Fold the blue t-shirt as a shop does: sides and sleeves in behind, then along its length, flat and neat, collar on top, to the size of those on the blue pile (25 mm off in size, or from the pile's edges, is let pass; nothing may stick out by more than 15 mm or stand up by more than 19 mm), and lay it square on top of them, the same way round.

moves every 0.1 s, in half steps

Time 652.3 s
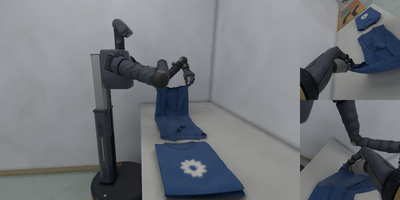C513 R516542561500597523498477597000t515539625i521550626m506551626r487547622l472549609e511519449 L574543566501600496474504596000t515457625i522446626m502451625r488454622l472451609e520545626

R503496464 L501494464500500500500
R502498480 L502496480
hold
hold
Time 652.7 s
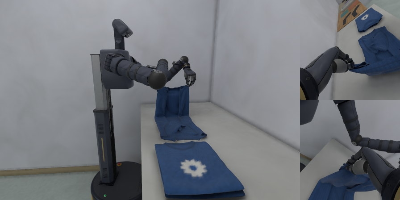C513 R516542556500597524497476597000t515539625i521550626m506551626r487547622l472549609e508519445 L574542560501600497474504596000t515457625i522446626m502451625r488454622l472451609e521544622

R500500502
hold
hold
R500500498 L498500498
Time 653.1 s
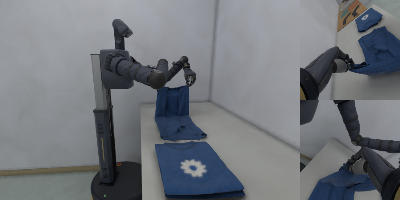C513 R516542556499597523497477597000t515539625i521550626m506551626r487547622l472549609e508519445 L574542561501600496474504596000t515457625i522446626m502451625r488454622l472451609e521544622

R500500498
hold
L500498500
hold
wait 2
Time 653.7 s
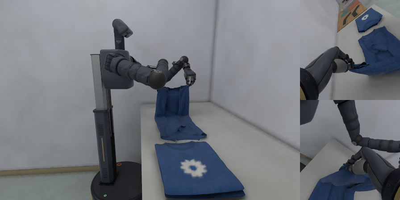C513 R516542556499597523498477597000t515539625i521550626m506551626r487547622l472549609e507519445 L574542560501600496474504596000t515457625i522446626m502451625r488454622l472451609e521544622

R498500502 L498500502 B500500499
L498500504 B500500497
R498498502 L501500506 B500500495
R500498504502498500500 L501500506500498500500 B500500493
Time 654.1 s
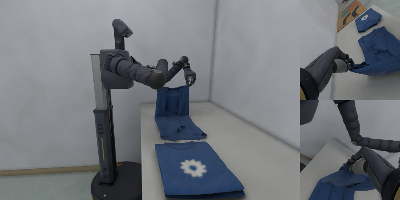C513 R516542555500597523498477597000t515539625i521550626m506551626r487547622l472549609e507519444 L574542560501600496475504597000t515457625i522446626m502451625r488454622l472451609e522544622

R501500506 L499500508 B500500491
R499500506500498500500 L497500512500498500500 B500500489
R499500508500496500500 L498498516500496500500 B500500488
R499500512500496500500 L498498518500496500500 B500500486
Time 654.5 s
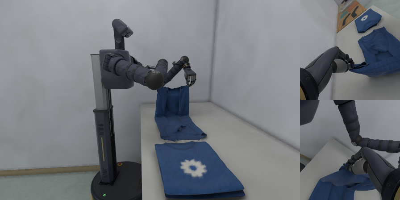C513 R516542554500597524499476597000t515539625i521550626m506551626r487547622l472549609e505519444 L574542558501600496475504597000t515457625i522446626m502451625r488454622l472451609e523544621

R498500514500496500500 L499500522500494500500 B500500484
R498498516500494500500 L499500526500494500500 B500500483
R499498518500494500500 L498500531500494500500 B500500482
R499500520500494500500 L497500535500494500500 B500500480
